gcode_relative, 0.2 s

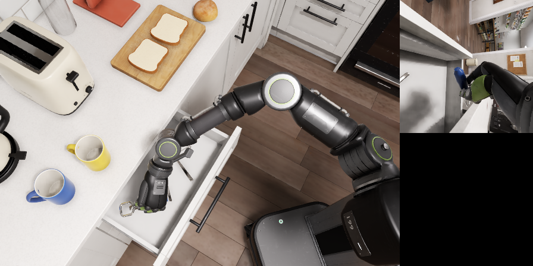R 605 -224 137, 54 -5 -84, 9 100 0, 7, tips 14 34 113, 19 63 112, 6 51 61, -12 48 55, -26 46 51. Camera 525 3 1108, -11 -38 -92, -97 25 2

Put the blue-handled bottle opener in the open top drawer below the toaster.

G91 G1 X0.3 Y0.1 Z-43.4 A0.0 B0.0 C0.0 S0.0
